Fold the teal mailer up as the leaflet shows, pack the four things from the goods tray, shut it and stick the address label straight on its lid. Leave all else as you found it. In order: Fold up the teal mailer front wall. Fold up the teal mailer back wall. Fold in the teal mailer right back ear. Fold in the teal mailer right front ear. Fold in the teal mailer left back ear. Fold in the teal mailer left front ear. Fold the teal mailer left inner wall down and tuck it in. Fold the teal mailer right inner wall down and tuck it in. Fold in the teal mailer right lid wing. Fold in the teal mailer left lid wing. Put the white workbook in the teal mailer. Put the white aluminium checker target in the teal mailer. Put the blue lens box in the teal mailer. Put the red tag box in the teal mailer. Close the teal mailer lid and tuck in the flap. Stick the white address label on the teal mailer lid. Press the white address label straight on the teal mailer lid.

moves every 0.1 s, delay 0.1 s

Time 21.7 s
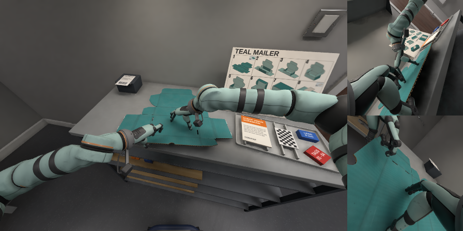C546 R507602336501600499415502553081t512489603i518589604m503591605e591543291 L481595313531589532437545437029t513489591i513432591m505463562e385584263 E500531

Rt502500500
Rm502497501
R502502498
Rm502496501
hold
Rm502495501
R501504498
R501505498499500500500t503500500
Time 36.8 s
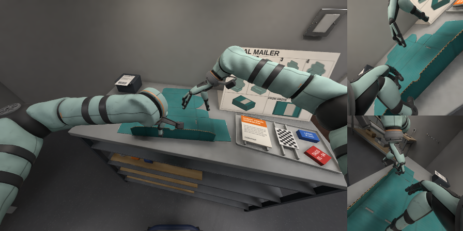C546 R523580340501597475402506520081t513490603i518589604m503590605e590540290 L488590320498600493489493401028t513488591i513432591m505463562e412551293 E500531

R520485496488509499500
R522487496488509499500e504503499
R522488495489510499500e506506498
R523490494489509499500e507506497
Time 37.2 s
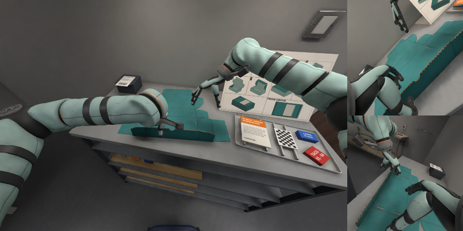C545 R532574339497591458406512533081t513490603i518589604m503590605e593539289 L488591320498600493489493401028t513488591i513432591m505463562e412552293 E500531

R524491493489509499500
R523495493489509498500e507507497
R522495495491508499500e505510498
R517498496492506499500e503512499
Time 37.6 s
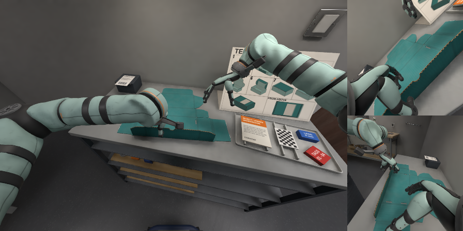C546 R542570336491583445412520543081t513490603i518589604m503590605e598541286 L488590320498600493489493401028t513488591i513432591m505463562e412551293 E500531

R513498496494504499500e501511500
R507499497
hold
hold
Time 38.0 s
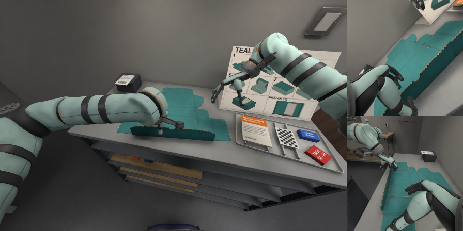C546 R548569334488578438415524547081t513490603i518589604m503590605e600544284 L488590320498600493489493401028t513488591i513432591m505463562e412551293 E500531

R499499498500500500500
hold
Rt514507502i501506498m500503500
R499498499t540532497i502515492m500510498
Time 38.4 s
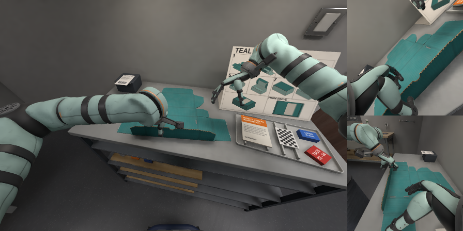C546 R549569334488578438415525547081t513490603i518589604m503590605e600544285 L488590320498600493489493401028t513488591i513432591m505463562e412551293 E500531

Rt549558483i504526483m500524492
Rt532575466i504526480m500532484
Rt497570461i503517485m500526484
Rt481545474i501506493m500512491
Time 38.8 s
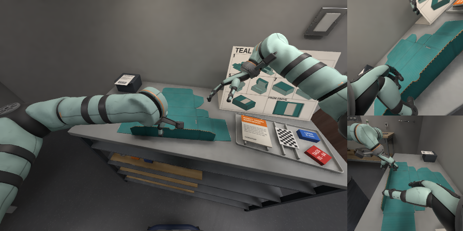C546 R548569334488578438415525547059t566542589i521612591m503614598e600544285 L488590320498600493489493401028t513488591i513432591m505463562e412551293 E500531

Rt486519488i500503496m500506494
Rt492507497i500501498
Rt495503499i500504495
Lt501502502i500498504m500500503
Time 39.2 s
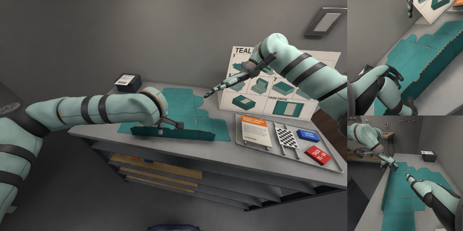C546 R548569334488578438415525547025t551585563i522616586m503628587e600544285 L488590320498600493489493401028t513488591i513432591m505463562e412551293 E500531

Rt498501499 Lt502507509i501491511m499496519
Lt501515513i502483513m498477537
Lt499519509i503485508m498457537
Lt500514503i505490501m499456522
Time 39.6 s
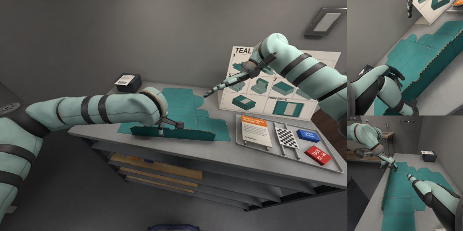C546 R548569334488578438415525547024t547587563i522618585m503629586e600544285 L488590320498600493489493401043t514496600i513421603m504459583e412551293 E500531

Lt499506500m500468506
Lt499503499m500484500
Lt499502500
Lm500497500
